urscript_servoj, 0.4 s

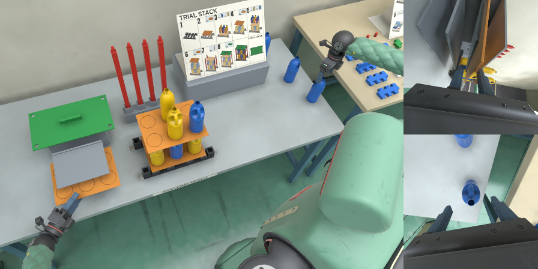R joints 99 111 -108 114 -97 82 7, 418 -761 906, 0 0 -100, -4 -100 0, 90. L joints 78 64 -119 84 29 59 130, 764 408 815, 35 -94 0, 0 0 100, 30. Torso joints 673. Base. Camera 149 414 1997, 34 -40 -85, -71 -70 4
servoj([1.7240, 1.9287, -1.8846, 1.9906, -1.6930, 1.4362, 0.1174]) # right
rq_move(47) # right
servoj([1.3530, 1.1166, -2.0851, 1.4721, 0.5104, 1.0276, 2.2662]) # left
rq_move(185) # left
set_torso([0.673])
set_base([0.000, 0.000, 0.0000])

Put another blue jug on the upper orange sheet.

servoj([1.7068, 1.9187, -1.9118, 1.9780, -1.6960, 1.3875, 0.1170]) # right
rq_move(140) # right
set_base([0.000, 0.000, 0.0001])
